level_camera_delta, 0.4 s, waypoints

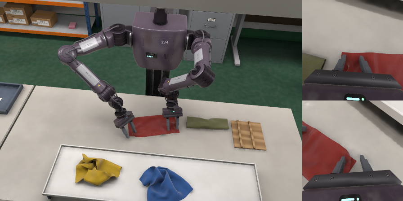R -75 1307 993, 40 84 -37, -67 0 -74, 46. L 169 1309 1040, 7 84 -54, -99 0 -13, 42. Base. Camera 2130, 2 72 69, 100 -3 0

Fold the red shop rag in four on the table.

R500474501 L499473500 B500500500
